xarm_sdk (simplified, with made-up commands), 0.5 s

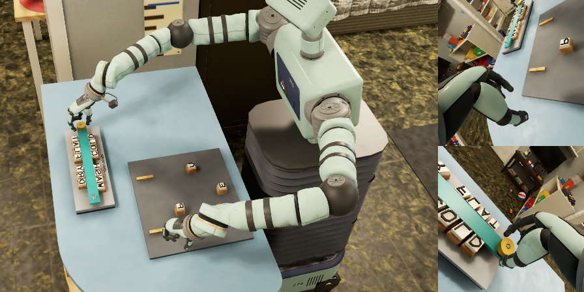R 742 -152 56, 1 0 -100, 100 5 1, 19, tips 4 18 105, 22 62 105, 5 37 59. L 556 379 105, 0 0 -100, -74 67 0, 27, tips 12 -12 104, 13 -67 105, 5 -36 62. Base. Camera 764 1157 1308, -25 -65 -72, -96 28 8
right.set_servo_cartesian([742.4, -151.6, 56.0, 179.5, 0.0, 93.1])
right.set_gripper_position(196)
right.move_thumb(4.0, 18.0, 105.5)
right.move_index(22.1, 61.5, 105.4)
right.move_middle(5.3, 36.6, 59.1)
left.set_servo_cartesian([555.8, 378.8, 104.9, -179.8, -0.1, -131.9])
left.set_gripper_position(289)
left.move_thumb(12.3, -11.9, 104.2)
left.move_index(12.6, -67.3, 105.0)
left.move_middle(5.3, -36.5, 62.3)
base.move(0.0, 0.0, 0.0)

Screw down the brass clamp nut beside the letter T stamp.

right.set_servo_cartesian([742.2, -151.7, 56.1, 179.4, 0.0, 93.1])
right.set_gripper_position(0)
right.move_thumb(5.4, 33.4, 104.6)
right.move_index(22.7, 45.3, 103.4)
right.move_middle(5.3, 36.7, 58.5)
left.set_servo_cartesian([555.7, 378.6, 105.0, -179.7, -0.1, -131.9])
left.move_thumb(12.2, -11.6, 104.2)
left.move_index(12.6, -67.5, 105.0)
left.move_middle(4.9, -36.6, 62.1)
base.move(-0.1, 0.0, 0.0)
